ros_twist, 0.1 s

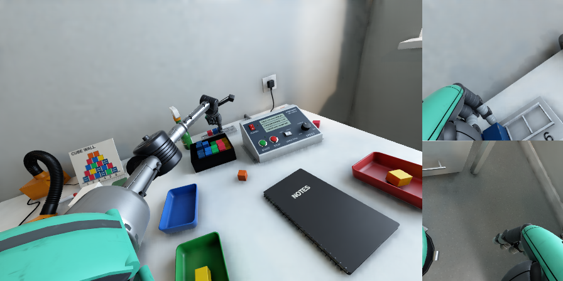R 168 -340 517, -33 0 -94, 94 0 -33, 96, tips 15 -12 123, 21 106 124, 4 106 125, -13 107 122, -28 104 102. L 713 632 774, 10 2 -99, -57 -82 -8, 19, tips 15 -23 124, 15 -70 125, 6 -44 67, -10 -40 58, -22 -41 52. Base. Head 48 15. Camera 231 69 1120, 51 72 -48, 69 -67 -27

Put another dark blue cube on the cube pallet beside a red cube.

right_twist: {linear: {x: 0.000, y: 0.000, z: 0.000}, angular: {x: 0.00, y: 0.00, z: 0.00}}
right_gripper: {position: 0.096}
right_thumb: {thumb_x: 0.000, thumb_y: 0.000, thumb_z: 0.000}
right_index: {index_x: 0.000, index_y: 0.000, index_z: 0.000}
right_middle: {middle_x: 0.000, middle_y: 0.000, middle_z: 0.000}
right_ring: {ring_x: 0.000, ring_y: 0.000, ring_z: 0.000}
right_little: {little_x: 0.000, little_y: 0.000, little_z: 0.000}
left_twist: {linear: {x: 0.000, y: 0.000, z: 0.000}, angular: {x: 0.00, y: 0.00, z: 0.00}}
left_gripper: {position: 0.021}
left_thumb: {thumb_x: 0.000, thumb_y: 0.000, thumb_z: 0.000}
left_index: {index_x: 0.000, index_y: -0.010, index_z: 0.000}
left_middle: {middle_x: 0.000, middle_y: 0.000, middle_z: 0.000}
left_ring: {ring_x: 0.000, ring_y: 0.000, ring_z: 0.000}
left_little: {little_x: 0.000, little_y: 0.001, little_z: 0.013}
cmd_vel: {linear: {x: 0.000, y: 0.000}, angular: {z: 0.00}}
head: {pan: 0.00, tilt: 0.00}
